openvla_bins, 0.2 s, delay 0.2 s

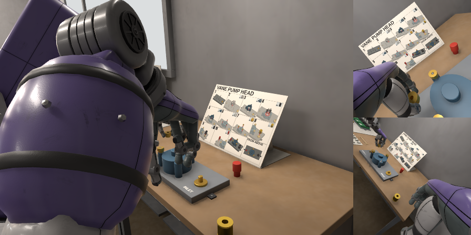R -10 77 413, 7 95 30, 59 -28 76, 52, tips 15 13 124, 23 80 125, 6 81 125, -10 40 66. L -33 63 1058, 7 95 30, -87 21 -45, 20, tips 15 -26 124, 24 -60 126, 6 -61 125, -11 -43 56. Base. Camera 517, -7 -95 -30

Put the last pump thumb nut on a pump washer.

128 128 128 128 128 128 140 128 128 128 128 128 128 128 128 128 128 128 128 134 140 96 129 144 132 13 128 128 128 128 128 128 128 128 128 128 128 128 128 128 128
